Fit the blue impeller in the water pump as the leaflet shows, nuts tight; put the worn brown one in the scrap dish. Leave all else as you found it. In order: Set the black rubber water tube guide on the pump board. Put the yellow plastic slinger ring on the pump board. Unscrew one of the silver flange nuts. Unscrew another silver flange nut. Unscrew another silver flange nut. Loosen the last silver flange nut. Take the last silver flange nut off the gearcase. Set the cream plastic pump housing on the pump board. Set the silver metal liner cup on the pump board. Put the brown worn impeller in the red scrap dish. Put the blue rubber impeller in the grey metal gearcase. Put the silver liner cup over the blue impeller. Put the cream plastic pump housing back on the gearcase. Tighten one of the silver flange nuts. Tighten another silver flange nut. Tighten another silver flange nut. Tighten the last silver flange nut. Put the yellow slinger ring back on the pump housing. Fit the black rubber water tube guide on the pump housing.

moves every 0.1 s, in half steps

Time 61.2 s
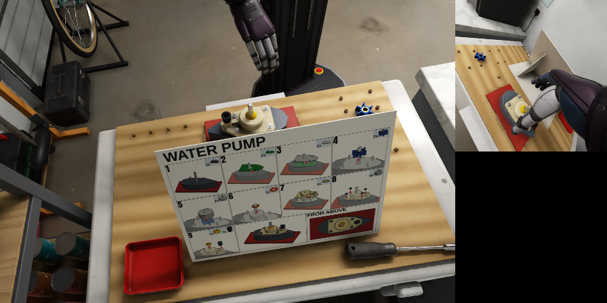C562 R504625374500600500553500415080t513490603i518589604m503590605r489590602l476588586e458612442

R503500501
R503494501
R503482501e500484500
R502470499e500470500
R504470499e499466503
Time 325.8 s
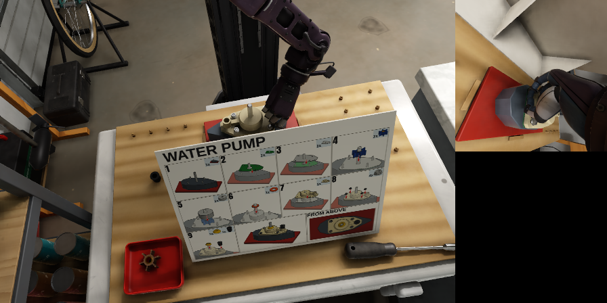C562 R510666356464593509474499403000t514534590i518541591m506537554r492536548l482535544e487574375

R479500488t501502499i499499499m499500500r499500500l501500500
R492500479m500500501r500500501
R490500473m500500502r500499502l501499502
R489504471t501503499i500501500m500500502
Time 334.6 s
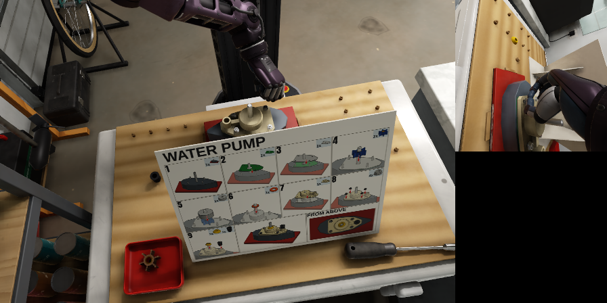C562 R506661367480591464584497446000t514533590i517542590m506537557r492535550l482534546e449576376

R474500506500458502500e392534533
R474500504500458500500e395532541
R474498502500458500500e402532549
R472498500498458500500e406534554
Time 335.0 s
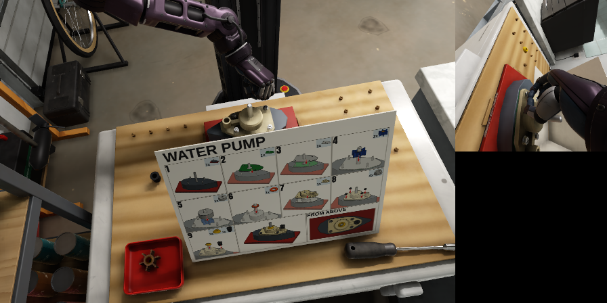C562 R501661367490591460596498472000t514533590i517542590m506537557r492535550l482534546e430582383

R470498501498458502500e418532555
R468498499498458502500e427530557
R466498499500458502500e433530558
R463500495500458500500e445530555
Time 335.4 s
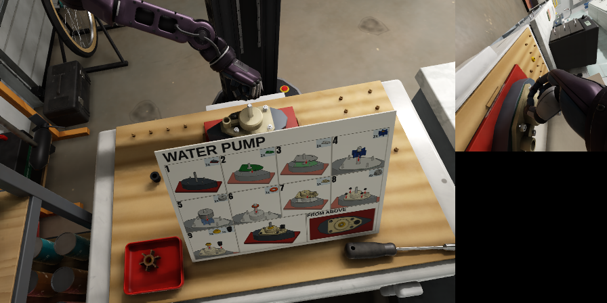C562 R494660367501591458600499500000t514533590i517542590m506537557r492535550l482534546e415588394

R463498493498460500500e454522550
R463498489498462502500e465524541
R461498489498462502500e469524539
R457500488498460502500e475528532
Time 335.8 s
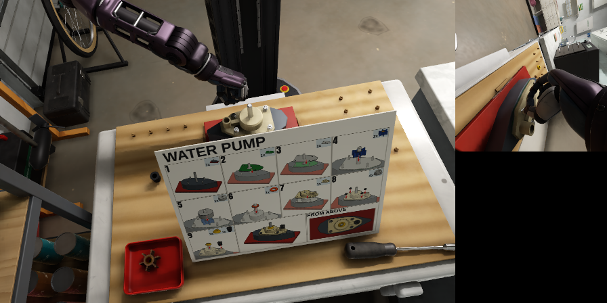C562 R487660365511590458597500525000t514533590i517542590m506537557r492535550l482534546e407593403

R455500486498458500500e478524526
R454506484500458500500e491516511
R460512481500460500500e500508498
R480522482500474500500
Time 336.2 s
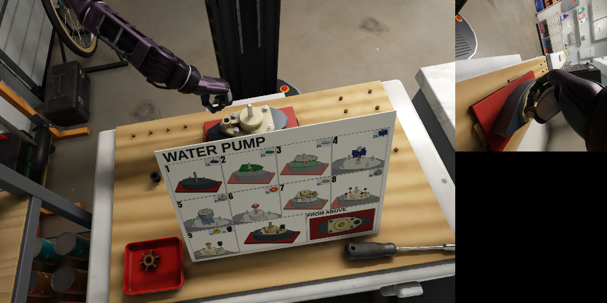C562 R478662361522590462587500549000t514533590i517542590m506537557r492535550l482534546e405597406

R499526486t501503499
R505518492
R504508498
hold
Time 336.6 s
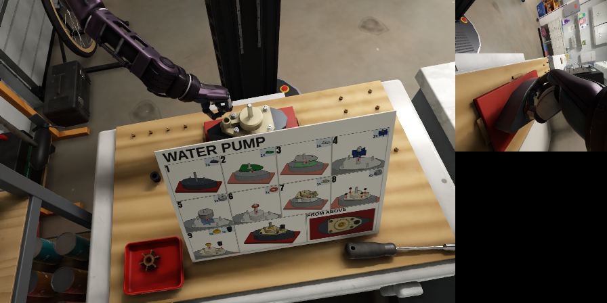C562 R479665360522590463586500551000t514534590i517542590m506537557r492535550l482534546e407596403

Rt501502499
hold
R507500493498498500500
R518500480
R527500482e518500474
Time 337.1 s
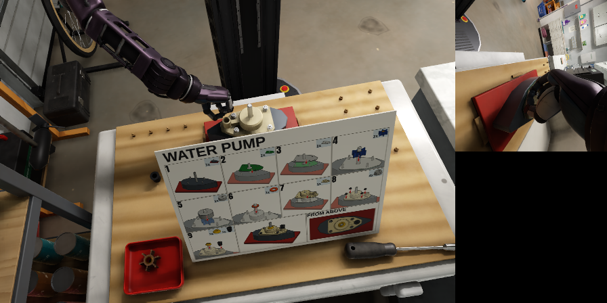C562 R480665358523590462586500552000t514533590i517542590m506537557r492535550l482534546e408596401

R528500496e509506485
R523498510
R527498512t501502499
R527500512
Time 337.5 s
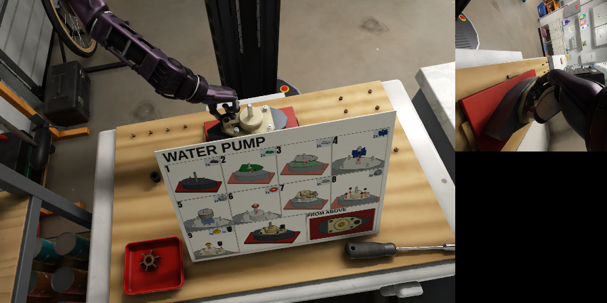C562 R484665359523590462586500552000t514533590i517541590m506537557r492535550l482534546e410596399

R527500514
R529498516e501506494
R528498518i500499500e502508498
R510502519t500510497i500497499e491510509
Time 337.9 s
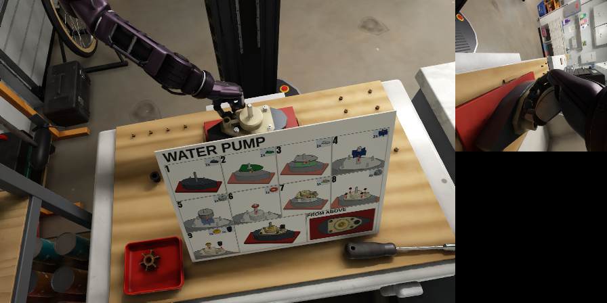C562 R487664361523590462586500551001t515525592i517541590m506537557r492535550l482534546e410597398

R484504519t500513495i500496498m500500498r500500498l500500499e480514528
R458502502t500508497i500498499l500500498e473514536
R446500483m500500498
R467500467t501507498i501496498m500500498r500501498l500501498
